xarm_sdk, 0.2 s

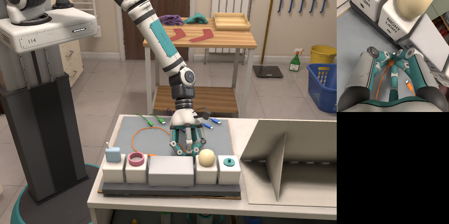R 742 164 898, 52 -38 -77, -75 -63 -20, 15, tips 0 -16 142, 12 -4 140, 8 10 141, -6 17 143, -15 -10 142. Base. Camera 1299 -414 1560, -64 56 -53, 67 75 0
arm.set_servo_cartesian([741.9, 163.5, 897.8, -165.5, -37.5, -59.1])
arm.set_gripper_position(81)
arm.move_thumb(0.0, -15.7, 142.3)
arm.move_index(12.4, -4.1, 140.3)
arm.move_middle(7.8, 10.2, 140.7)
arm.move_ring(-6.2, 17.0, 142.5)
arm.move_little(-15.2, -10.0, 142.4)
base.move(0.0, 0.0, 0.0)

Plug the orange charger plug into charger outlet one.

arm.set_servo_cartesian([742.3, 163.3, 904.4, -165.6, -37.5, -59.0])
arm.set_gripper_position(1)
arm.move_thumb(0.0, -15.6, 142.3)
arm.move_index(12.6, -3.3, 140.5)
arm.move_middle(7.7, 9.6, 140.4)
arm.move_ring(-7.2, 9.2, 139.7)
arm.move_little(-11.8, -3.7, 140.4)
base.move(0.1, -0.1, 0.0)
